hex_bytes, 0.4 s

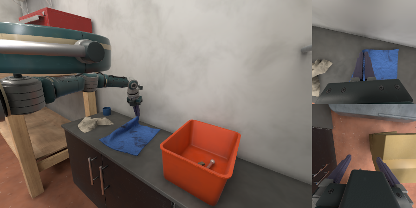R -223 316 55, 0 100 0, -57 0 -82, 80. L -100 347 821, 11 93 35, 95 0 -30, 3. Camera 433, 2 31 95, 100 -5 0

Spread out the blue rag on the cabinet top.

800800800800800800000782B2F87775886698CFFF
